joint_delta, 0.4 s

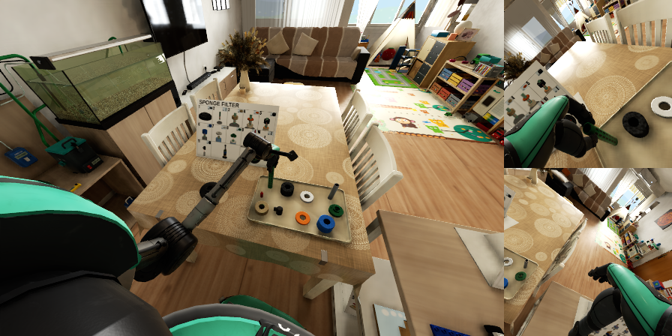R joints 8 111 18 112 101 -69 29, 444 -352 476, 0 0 -100, 100 0 0, 96, tips 15 -12 123, 21 106 124, 4 106 125, -13 107 122, -28 104 102. L joints 26 12 -17 95 7 -74 18, 576 157 132, 5 -1 -100, -100 2 -6, 14, tips 15 -30 124, 23 -59 125, 6 -59 125, -10 -40 62, -20 -39 56. Torso joints 315. Base. Head 23 42. Camera 102 33 614, 64 29 -71, 39 -92 -2

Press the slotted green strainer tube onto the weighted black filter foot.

L519501506527508455496486t501486496i499508498m500506498r500500496l500499497 E500500
